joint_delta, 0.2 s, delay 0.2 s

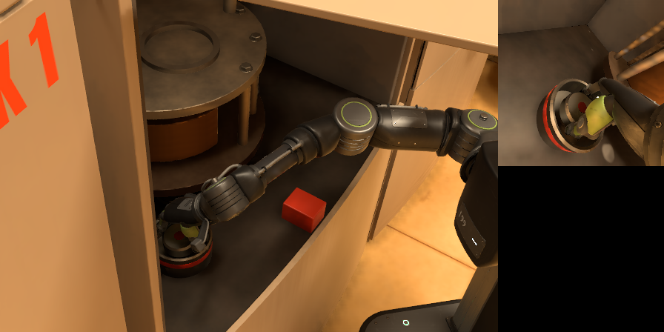R joints 96 18 76 50 -115 -78 81, 673 -150 53, -3 -2 -100, 70 -71 -1, 65, tips 16 10 113, 26 92 112, 6 89 114, -12 47 56, -25 45 51. Torso joints 564. Camera 742 703 1144, -16 -68 -72, -98 19 4

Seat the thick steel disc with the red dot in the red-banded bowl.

R464498511493471519514485t502517498i498494501m500491500r499501499l500501500 T501
